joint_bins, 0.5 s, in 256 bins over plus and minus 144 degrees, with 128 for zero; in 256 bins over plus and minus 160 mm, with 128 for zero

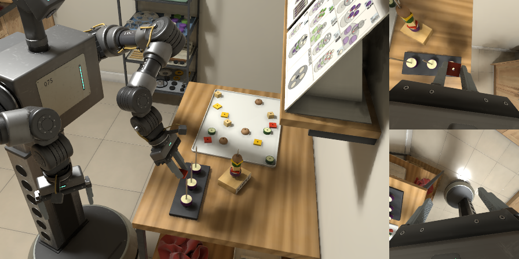R joints 131 47 -119 133 -73 21 -153, 402 -310 224, 0 0 -100, -57 -82 0, 110. L joints 114 -7 -116 97 -71 -10 22, 578 5 177, 54 9 -84, 16 -99 -1, 31. Torso joints 780. Base. Camera 1005 -741 1053, -35 69 -63, 88 48 3

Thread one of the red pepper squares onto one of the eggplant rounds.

128 128 128 128 128 128 128 255 127 128 127 125 129 128 125 0 128 128 128 128
